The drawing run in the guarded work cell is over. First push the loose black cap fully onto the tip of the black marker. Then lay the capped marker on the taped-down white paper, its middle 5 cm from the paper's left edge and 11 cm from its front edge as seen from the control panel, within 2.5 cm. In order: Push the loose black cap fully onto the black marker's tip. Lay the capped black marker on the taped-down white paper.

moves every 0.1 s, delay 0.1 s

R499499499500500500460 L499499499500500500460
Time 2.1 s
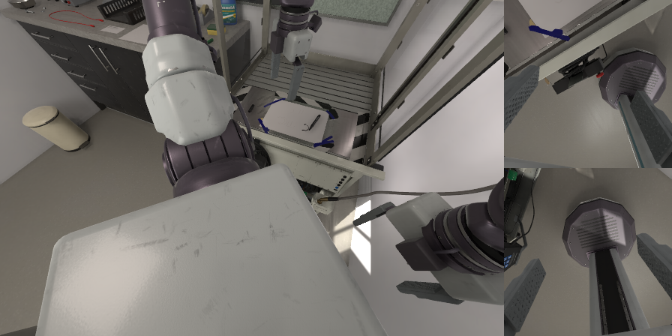C559 R564588256500600500536500407104e602510212 L528578366500600500536500407104e469499353

R502501504502500501460e501500498 L498501499500500498460
R506503513505501502460e502499494 L497505500500500495460e486511503
R511507527510502503460e503499489 L495510501499499489460e471522504
R516509540515503505460e504499486 L494515502499499485460e458533503
R519510548518503506500e508507487 L493518502499499482466e452540501
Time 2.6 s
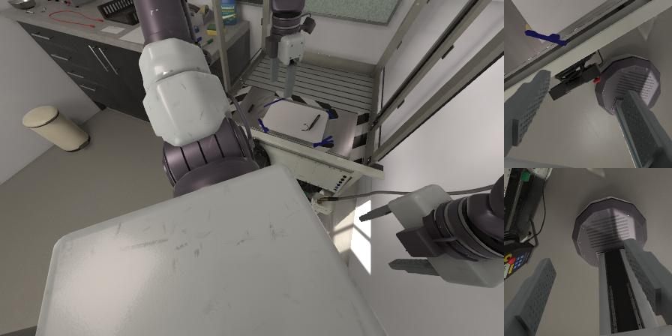C559 R568591265496599511533511406067e603509208 L526581367512599499536494407070e459507354

R521510551519503506500e513520490 L493519502499499481500e452538495
R522510551520504506500e516532494 L496520502499499481500e454533489
R523511553521504506500e517539495 L499522502499498481500
R524511554521504507500 L504526503499495481500
R522510554521504507500 L512530506500492481500
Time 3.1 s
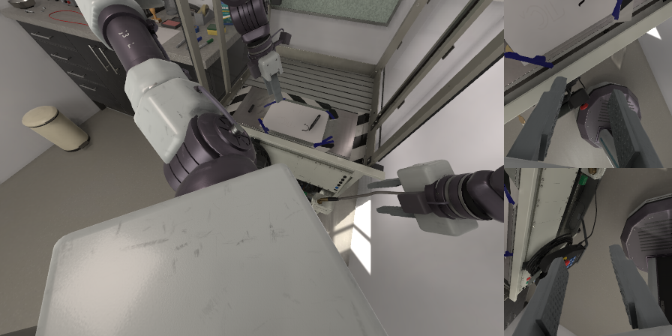C559 R577596288488592538526540412045e609519205 L526591368540592497534483408045e441520350

R520510555521504507500 L522534508501488483500
R516510554521504506500 L532537510501485487500
R512510554521504506500 L540538510502483492500
R508511553521504506500e502538508 L544537510502482496500
R502511552521504507500e498521513 L545536510503482498500
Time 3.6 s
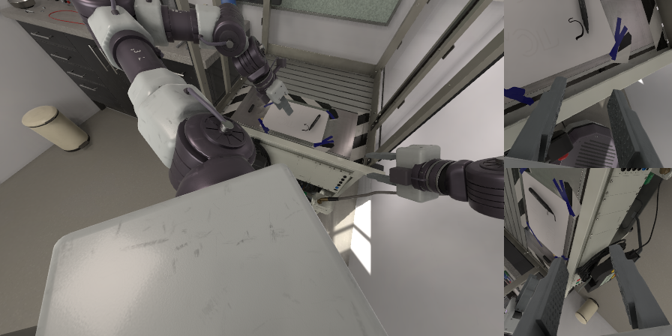C559 R586602317482570569514571431045e613543207 L542609373558581511551475418045e441535355

R496511551522504507500e494513521 L545536512504482501500
R488511550522504507500e492516527 L543535514505482505500
R481512548521504507500e487523535 L540532515505483509500
R475513546521504507500e483529538 L536529515506484511500
R474512544520504506500e478533542 L531525514506486513500
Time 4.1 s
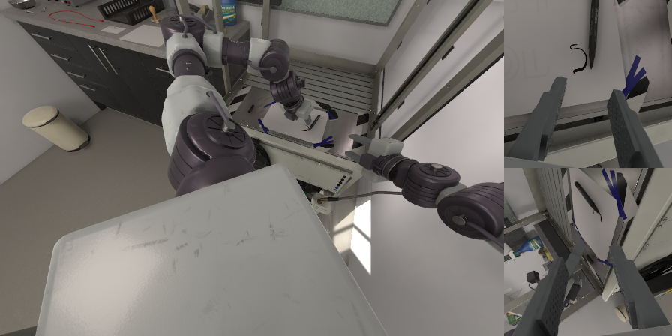C559 R582608339480545587503589455045e610550217 L561625379547583530572483432045e464550367

R476510538518503505500e477536537 L524519512505488512500
R480506528514502504500e479530530 L517513508504491510500
R487504516509501503500e485521519 L509508505503494507500e537509499
R492500507505501502500 Le520502499
hold
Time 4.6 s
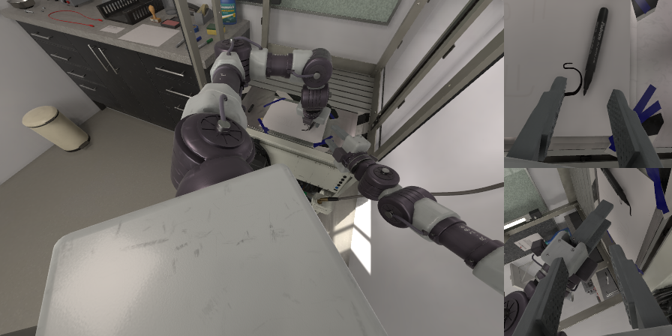C559 R573612354481522596494597476045e600563233 L570632384529587541583500443045e493562370

hold
hold
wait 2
L499498498
R499498498
L499498498
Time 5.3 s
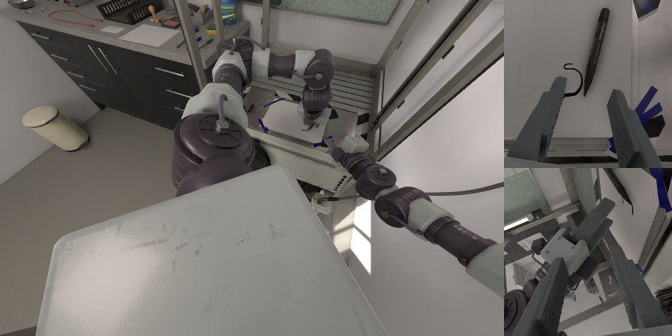C559 R573612354481522596494597477045e600563233 L570632384528587541583500444045e493562370

L499498498
hold
hold
L505501506500500500483
L512503516
R499499499 L520506527500501500500
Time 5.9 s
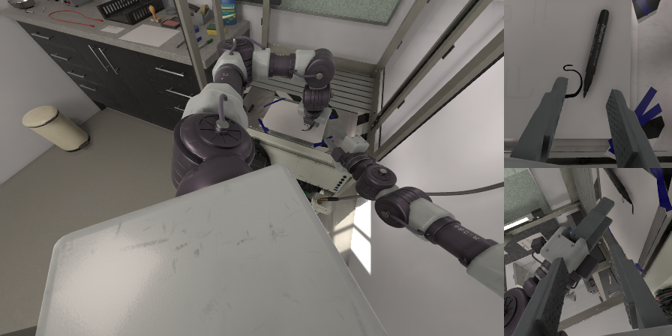C559 R573612354481522596494597477045e600563233 L572633387528587541583500444035e495562370

L526508535
L528508538501501500500
L527508537
L520509528
L513511517501501499500
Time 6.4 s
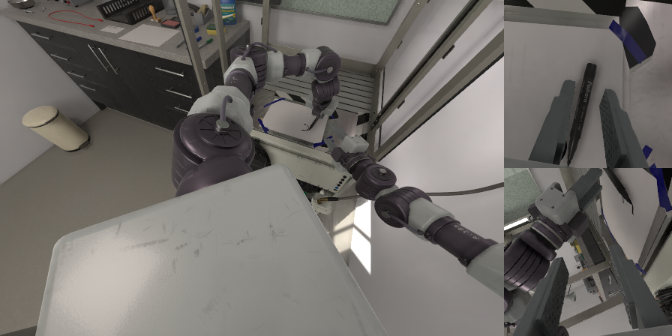C559 R573612354481522596494597477045e600563233 L583637402528587541582500443028e502565368

L506513508
L502514504
L500510500
L500504499500500500500
L500500499
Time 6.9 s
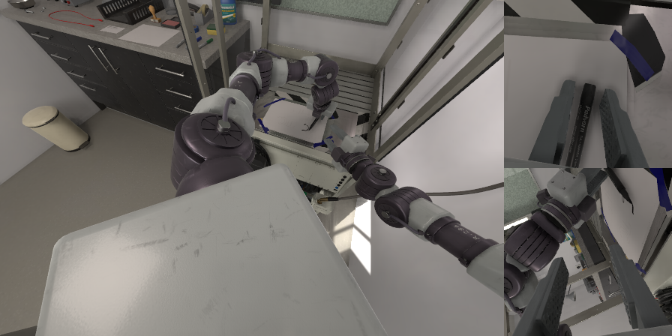C559 R573612354481522596494597477045e600563233 L586644406529587541582500442028e506568367

hold
L499499498
L499499498500500500472
hold
hold
hold
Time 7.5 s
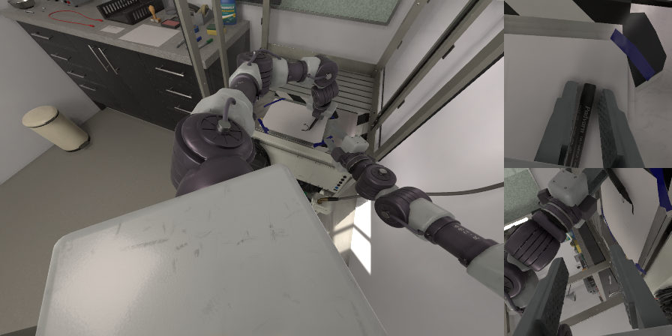C559 R573612354481522596494597477045e600563233 L586644406529587541582500442020e506568367

hold
hold
L499497499
L499492499
L499486499
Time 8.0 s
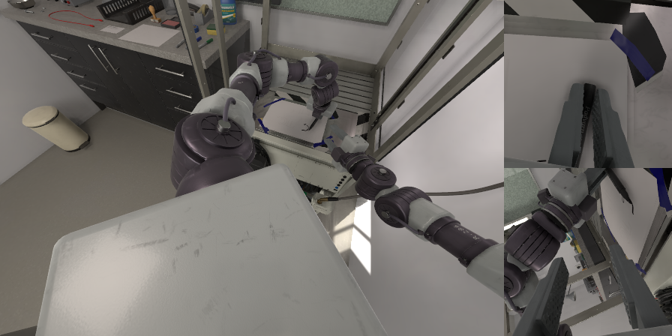C559 R573612354481522596494597477045e600563233 L586644406529587541582500442012e506568367

L500478498
L499474498
L500473498
L499477499
L499486499
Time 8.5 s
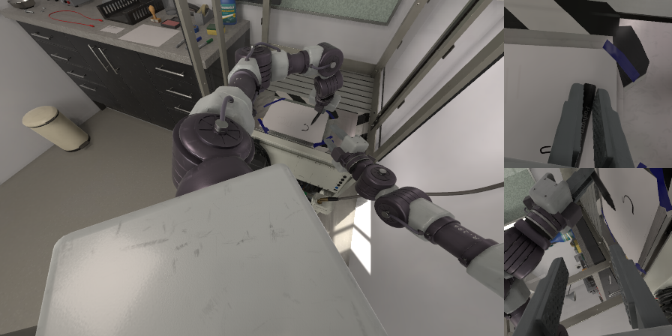C559 R573612354481522596494597477045e600563233 L586634406529587541582500442012e505565368

hold
hold
hold
L499496493498501498500e498496501
L498493486494502496500
L496489477489504493500
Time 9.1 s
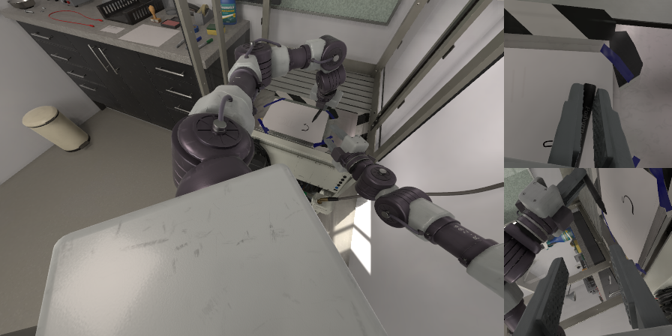C559 R573612354481522596494597477045e600563233 L586631405530587539581498442012e504562368

L494487469485506492500
L493485465483506491500
L494484463482507490500
L494484461482507490500
L494484459481507490500
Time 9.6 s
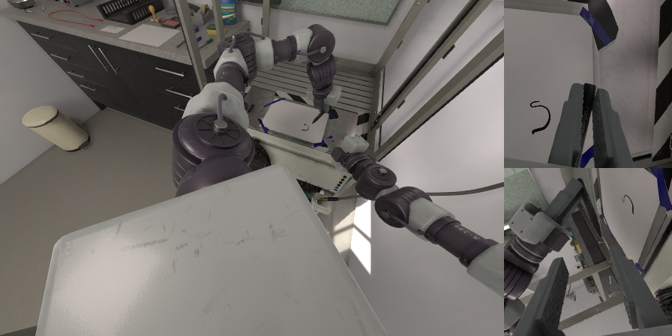C559 R573612354481522596494597477045e600563233 L584625390545588514574472438012e491559370

L495485456482507490500
L497487455483506491500
L498491459487505493500
L499494468490504494500
L499497481
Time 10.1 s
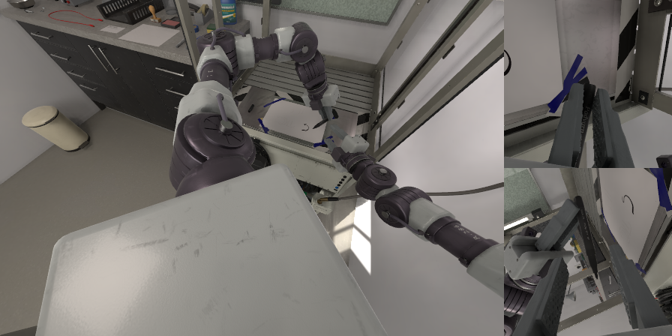C559 R573612354481522596494597477045e600563233 L582619373556582489564449442012e482558370

hold
hold
hold
R497501507500500499485
R495502516
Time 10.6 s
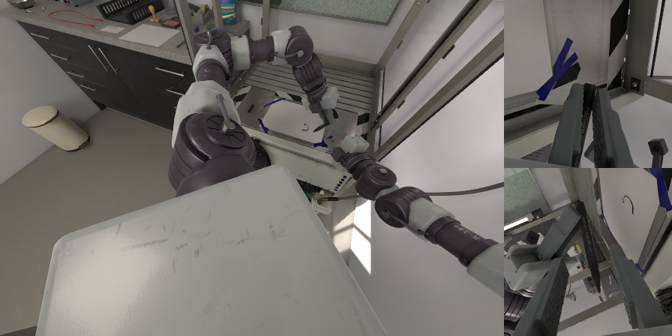C559 R573612354481522596495597477044e600563233 L582619368558580484561444443012e479558370

R493504523
R494504522
R495503517
R497501511
R498501506
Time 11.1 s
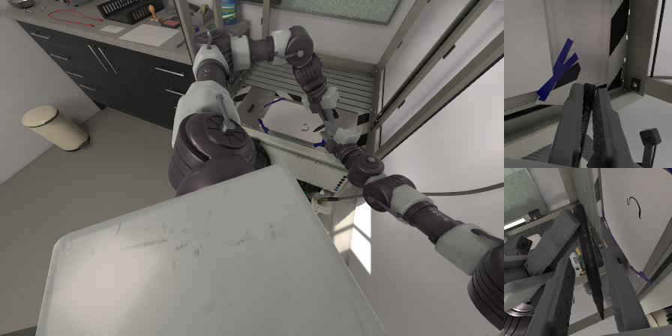C559 R571614364481522596495597477030e594566240 L582619368558580484561444443012e480558369

R499500503
hold
hold
hold
R499499498501500500470
hold
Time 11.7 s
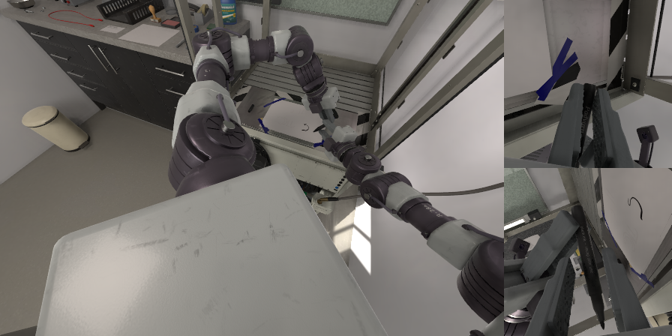C559 R570614365481522596495597477030e592568242 L582619368558580484561444443012e480558369

hold
hold
hold
hold
hold
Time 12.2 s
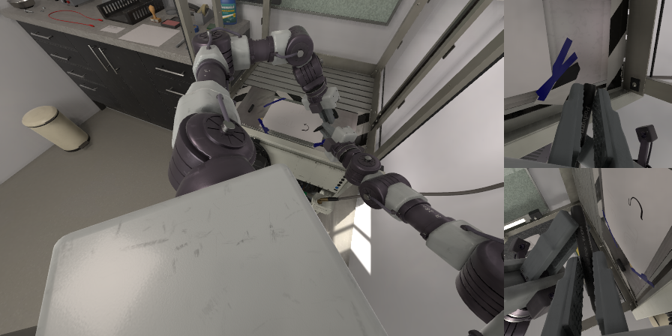C559 R570614365481521596495597477012e592568242 L582619368558580484561444443012e480558369

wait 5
R500498498
hold
hold
R500498498 L499499499500500500518
hold
hold
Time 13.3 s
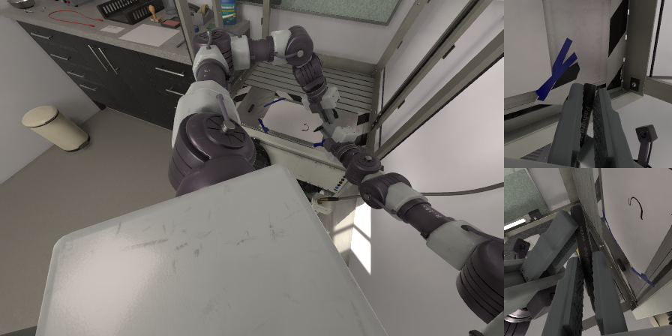C559 R570614365481521596495597477012e592568241 L582619368558580484561444444019e479558369

L500499498
hold
hold
L496495500
L490487501
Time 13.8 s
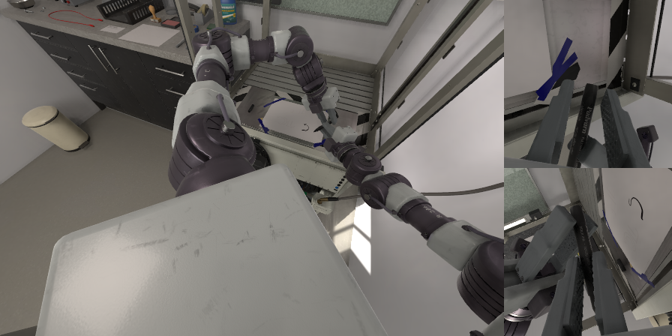C559 R570614365481521596495597477012e592568241 L582619368558580484561444443030e479558369

L478483507502499501515
L464487514505497503500
L451497522508494506500
L446507526510493507500
L443513529511492508500
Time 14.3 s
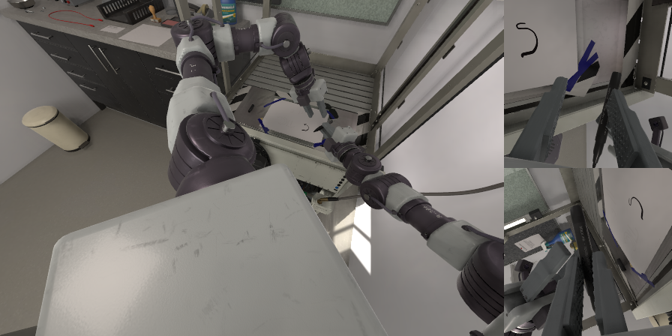C559 R570614365481521596495597477012e593568241 L565615376554584495567453443045e466550367

L443515530511492508500
L443515530511491508500
L443514529511491508500e474484488
L443514528511492508500
L443513529511492508500
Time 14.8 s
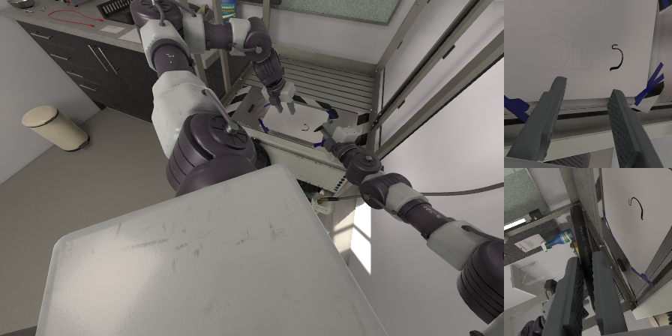C559 R571614365481521596495597477012e593568241 L538623391542589518580473446045e451540361

L442514529512492508500
L443513528512492508500
L444512528511492508500
L446511527511492507500
L454509523509493506500
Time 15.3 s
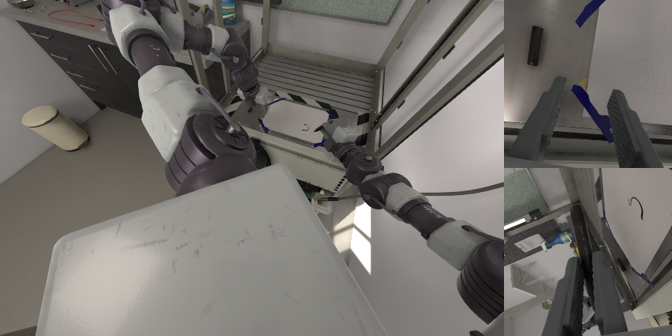C559 R571614365481521596495597477012e593568241 L511630406527588538589493454045e444533356

L464507516507495505500
L479503510505497503500
L491501503
L497499500
hold
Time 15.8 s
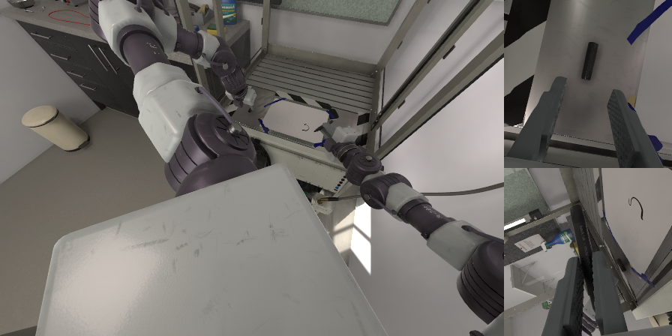C559 R571614365481521596495597477012e593568241 L501632411521586546591500459045e442532354

hold
L503503505500500500483
L506507513
L509511521
L509513524500499500500
L507514519
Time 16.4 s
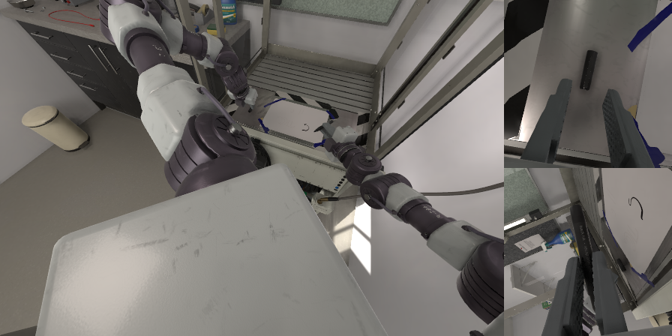C559 R571614365482522596495597477012e593568241 L504635417521587546591500459028e446536358

L504514511
L501514505
L500513501
L500508500
L500503500
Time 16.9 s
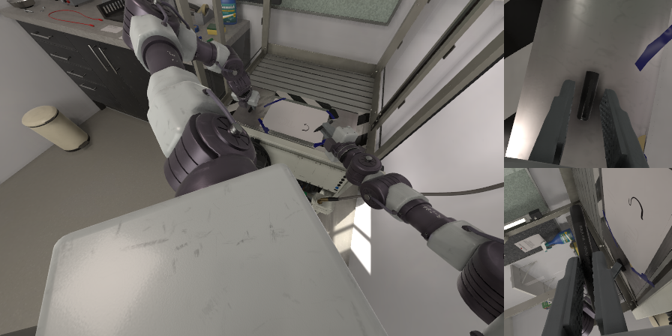C559 R571614365481521596495597477012e593568241 L505642421520587546591500459028e450540360

L500500499
L500500498
hold
hold
L499499499500500500472
hold
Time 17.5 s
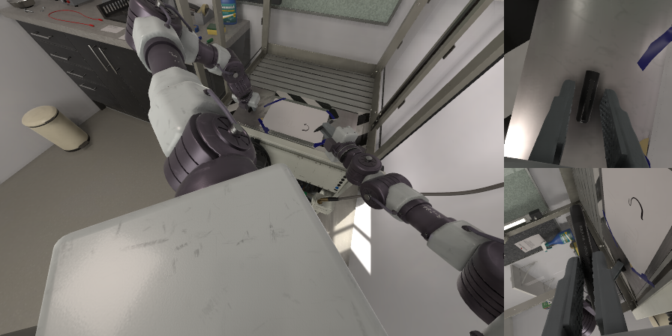C559 R571614365481521596495597477012e593568241 L506643421520586546591500459028e451541361

hold
hold
hold
hold
L500498499
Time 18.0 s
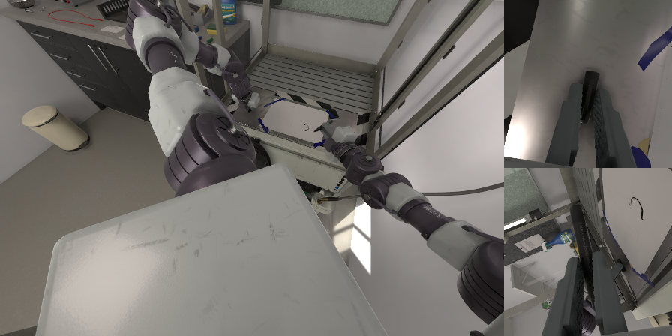C559 R571614365481521596495597477012e593568241 L506644421520587546591500459014e451541361

L499493499
L499486499
L499478499
L500473498
L500473498
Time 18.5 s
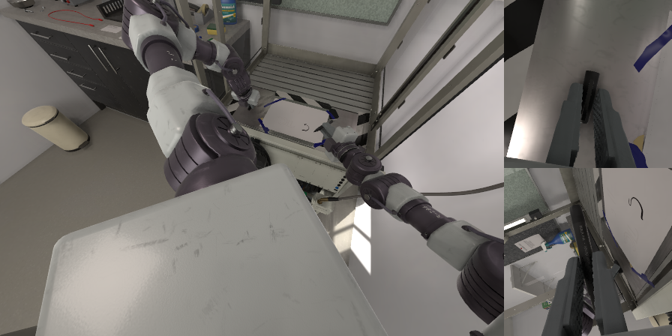C559 R571614365481521596495597477012e593568241 L505638421520586546591500459014e448538359

L500477499
L500486499
hold
hold
hold
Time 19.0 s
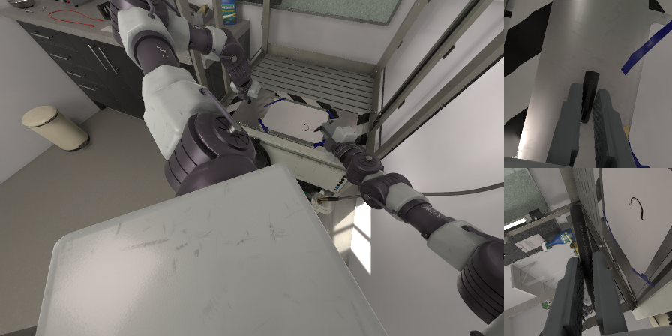C559 R571614365481521596495597477012e593568241 L506631421520587546591500459014e447536358

L505497490498501499500
L512494478496503497500e496502498
L521490463494505495500
L527487452492507493500
L532486445490508492500
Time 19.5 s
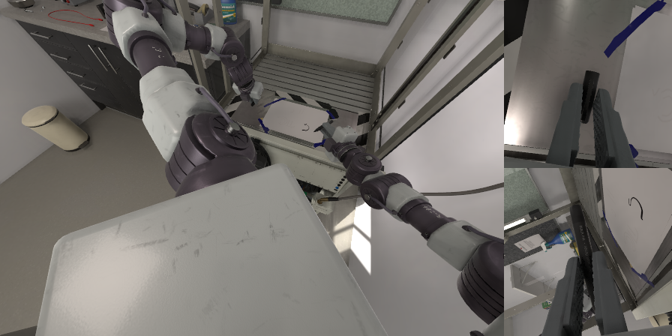C559 R571614365481521596495597477012e593568241 L511629412526588540589494456014e445535357

L533486443489508492500
L533486442489508492500
L534485441489508492500
L533484441489509492500
L534484441488509492500
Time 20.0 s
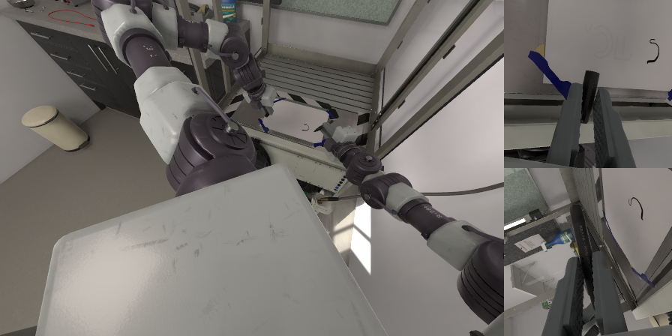C559 R571614365481521596495597477012e593568241 L527622385541589521581475447014e442533355

L534484442489508492500
L535484441489508492500e507511507
L537484443489509491500
L538485445488509491500
L536487452490508493500
